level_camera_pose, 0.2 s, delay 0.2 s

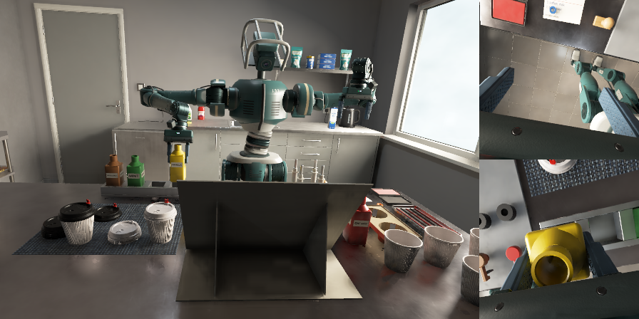R -234 320 1080, 2 94 -34, -100 0 -6, 55. L 502 125 1219, 0 100 0, -100 0 -7, 110. Base. Camera 467, 1 27 96, 100 -5 0
R441580520502594466400500494055 L625531555500600500400500493110 B500500500

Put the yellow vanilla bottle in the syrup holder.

R441583520502594466400500494046
